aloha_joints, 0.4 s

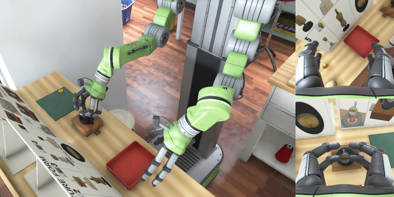R joints -11 -35 68 71 10 -77 128, 574 -147 83, 66 -6 -75, -8 -100 1, 18, tips 19 -17 131, 18 17 131, -18 18 131, -18 -17 131. L joints 18 -7 49 85 75 -128 80, 565 223 166, 47 -36 -81, -74 -66 -13, 126, tips 18 74 147, 18 -74 147, -18 -74 147, -18 74 147. Torso joints 751. Base. Camera 864 494 781, -52 -51 -68, -71 71 1
[0.306, -0.126, 0.849, 1.485, 1.314, -2.231, 1.397, 1.00, 0.018, 0.074, 0.147, 0.018, -0.074, 0.147, -0.018, -0.074, 0.147, -0.018, 0.074, 0.147, -0.196, -0.603, 1.191, 1.244, 0.171, -1.337, 2.242, 0.15, 0.019, -0.017, 0.131, 0.018, 0.017, 0.131, -0.018, 0.018, 0.131, -0.018, -0.017, 0.131, 0.751, 0.000, 0.000, 0.000]

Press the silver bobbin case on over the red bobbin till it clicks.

[0.306, -0.125, 0.848, 1.484, 1.313, -2.230, 1.397, 1.00, 0.018, 0.074, 0.147, 0.018, -0.074, 0.147, -0.018, -0.074, 0.147, -0.018, 0.074, 0.147, -0.175, -0.530, 1.216, 1.152, 0.252, -1.444, 2.248, 0.15, 0.019, -0.017, 0.131, 0.018, 0.017, 0.131, -0.018, 0.004, 0.125, -0.018, -0.004, 0.125, 0.751, 0.000, 0.000, 0.000]
